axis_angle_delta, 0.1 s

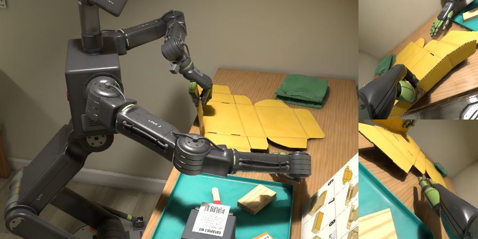R 561 -340 825, 4 21 -98, 21 95 21, 29, tips 55 104 74, 27 143 97, 4 153 102, -18 145 97, -40 123 85. L 376 -3 948, -5 2 -100, -96 28 5, 0, tips 15 -38 124, 18 -51 126, 5 -50 125, -12 -48 121, -28 -49 110. Base. Camera 67 -1422 1732, 14 85 -50, 98 -17 -2

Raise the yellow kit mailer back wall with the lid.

right rotation: -0.88 0.00 -0.48 0.1; gripper: 3.0; index: 0.0 0.0 0.1; middle: 0.0 0.0 0.0; ring: 0.0 0.0 0.0
left position: 0.4 -0.1 2.3; rotation: 0.21 0.87 -0.44 4.0; thumb: -0.2 -2.2 -1.0; index: 0.1 1.7 -0.8; middle: -0.1 0.5 -0.3; ring: 0.1 0.2 -0.1
base: 0.0 0.0 0.0
